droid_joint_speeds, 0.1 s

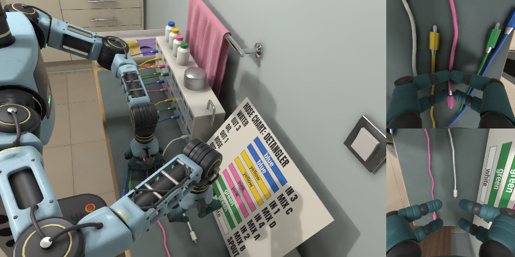R joints 75 82 -76 111 87 -89 29, 417 -384 910, 0 0 -100, 100 0 0, 24, tips 19 -20 109, 19 20 109, -19 20 109, -19 -20 109. L joints 69 -3 -92 84 69 -85 86, 361 -117 800, 0 -3 -100, -100 4 0, 0, tips 19 6 110, 19 -8 110, -19 -12 109, -19 12 109. Torso joints 659. Base. Camera 224 -723 1590, 31 65 -69, 93 -34 10

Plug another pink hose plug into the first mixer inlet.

[0.00, 0.00, 0.00, 0.00, 0.00, 0.00, 0.00, 0.78, 0.000, 0.000, 0.000, 0.000, 0.000, 0.000, 0.000, 0.000, 0.000, 0.000, 0.000, 0.000, 0.05, 0.12, 0.06, 0.16, 0.04, -0.07, 0.02, 1.00, 0.000, 0.000, 0.000, 0.000, 0.000, 0.000, 0.000, 0.000, 0.000, 0.000, 0.000, 0.000, 0.000, 0.000, 0.000, 0.00]
